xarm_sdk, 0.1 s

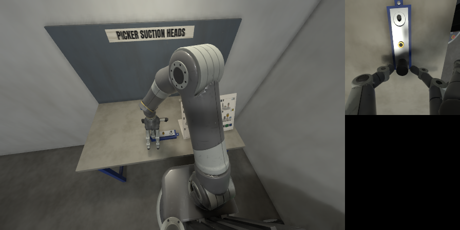R 452 224 89, 0 0 -100, -100 8 0, 41, tips 0 -33 175, 30 124 157, 0 31 178, -30 125 157. Base. Head -7 52. Camera 15 148 818, 62 -8 -78, -12 -99 0
arm.set_servo_cartesian([452.1, 224.3, 89.1, -179.8, 0.1, -94.8])
arm.set_gripper_position(227)
arm.move_thumb(0.0, -33.4, 175.5)
arm.move_index(30.3, 124.4, 157.0)
arm.move_middle(0.0, 30.6, 178.0)
arm.move_ring(-30.3, 124.7, 156.7)
base.move(0.0, 0.0, 0.0)
head.move(-7.0, 51.5)

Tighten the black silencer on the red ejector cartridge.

arm.set_servo_cartesian([452.0, 224.3, 89.2, -179.8, 0.1, -94.9])
arm.set_gripper_position(104)
arm.move_thumb(0.0, -22.7, 175.5)
arm.move_index(30.3, 124.2, 157.5)
arm.move_middle(0.0, 19.1, 178.0)
